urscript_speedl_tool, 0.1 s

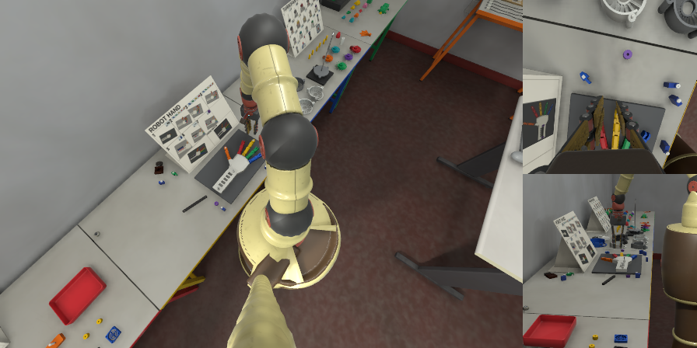R -50 902 664, -1 100 0, 92 1 -39, 25. Camera 973, 0 91 41, 100 0 0

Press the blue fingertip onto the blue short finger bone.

speedl(in_tool([0.083, -0.066, -0.007, -0.01, -0.02, -0.71]), a=5)
rq_move(199)
